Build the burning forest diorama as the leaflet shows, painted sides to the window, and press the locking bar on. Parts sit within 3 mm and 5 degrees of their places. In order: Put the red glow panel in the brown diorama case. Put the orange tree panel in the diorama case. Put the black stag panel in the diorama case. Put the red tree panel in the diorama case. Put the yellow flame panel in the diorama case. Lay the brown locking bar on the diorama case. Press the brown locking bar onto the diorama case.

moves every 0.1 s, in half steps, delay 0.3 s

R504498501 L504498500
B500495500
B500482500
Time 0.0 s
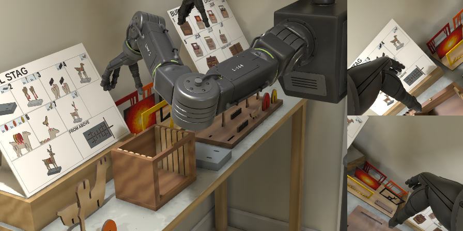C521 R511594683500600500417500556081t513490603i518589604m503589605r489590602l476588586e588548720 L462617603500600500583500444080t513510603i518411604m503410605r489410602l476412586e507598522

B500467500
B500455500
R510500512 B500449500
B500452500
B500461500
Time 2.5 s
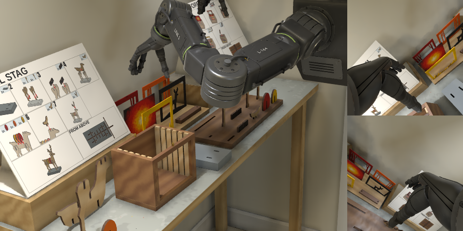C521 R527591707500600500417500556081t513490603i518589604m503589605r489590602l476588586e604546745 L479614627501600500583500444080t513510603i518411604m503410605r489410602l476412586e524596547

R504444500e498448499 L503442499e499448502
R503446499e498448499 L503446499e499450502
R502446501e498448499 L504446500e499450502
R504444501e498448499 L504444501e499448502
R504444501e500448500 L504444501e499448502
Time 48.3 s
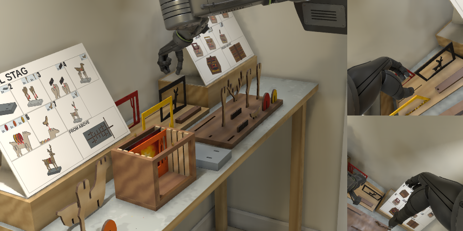C521 R528557708500600500417500556081t513490603i518589604m503589605r489590602l476588586e605510745 L492633689500600500585499448026t512480604i520441605m505441605r491466556l482467550e502567605

L501522560
L500524547
L498526535
L499532525
L499538519e519518530
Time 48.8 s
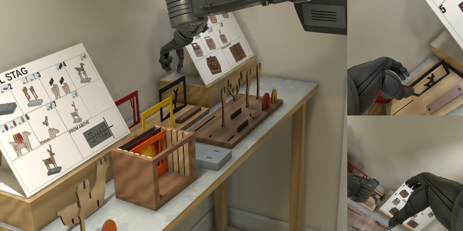C521 R528557708500600500417500556081t513490603i518589604m503589605r489590602l476588586e605510745 L493638707500600500585499448026t512480604i520441605m505441605r491466556l482467550e505570622

L500536513
L501530509
L501520503
hold
hold
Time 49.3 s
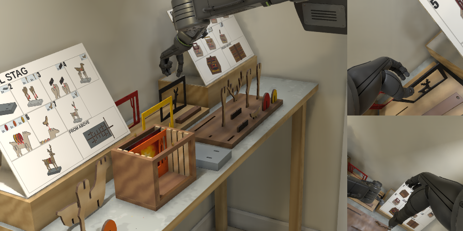C521 R528556708500600500417500556081t513490603i518589604m503589605r489590602l476588586e605510745 L492644714500600500585500448026t512480604i520441605m505441605r491466556l482467550e509574629

hold
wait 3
L500498496
hold
hold
hold
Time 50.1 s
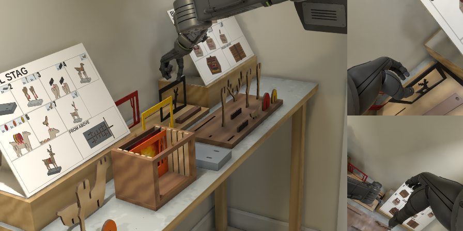C521 R528557708500600500417500556081t513490603i518589604m503589605r489590602l476588586e605510745 L492647714500600500585500448026t512480604i520441605m505441605r491466556l482467550e510576630

hold
L500508500
L497518501498498499500
L497526501
L497526501
L500522500
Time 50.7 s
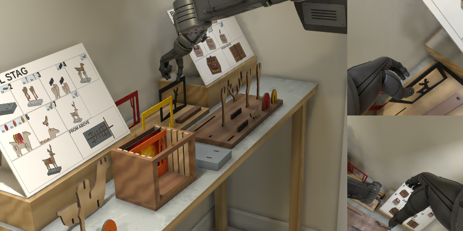C521 R528557708500600500417500556081t513490603i518589604m503589605r489590602l476588586e605510745 L492647714500600500585500448026t512480604i520441605m505441605r491466556l482467550e510576630

L503516499
hold
hold
hold
hold
